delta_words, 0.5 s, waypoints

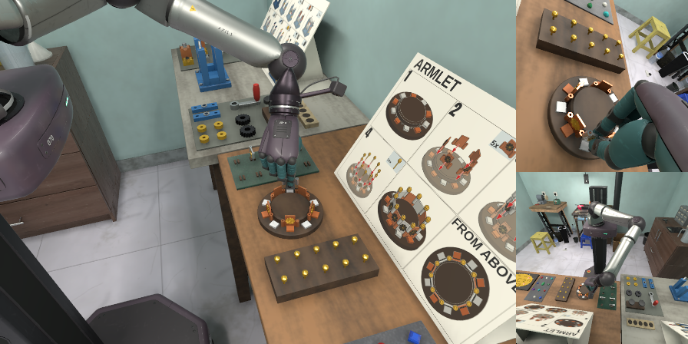R 35 481 540, 2 100 0, -21 0 -98, 0, tips 14 37 125, 17 51 125, 6 45 63, -10 42 56, -22 42 51. Base. Camera 525, -4 64 77, 100 7 0

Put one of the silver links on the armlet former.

R left 1 down 7 near 7 tipaway 0t504515495i501495497m500500500r499501500l501499500
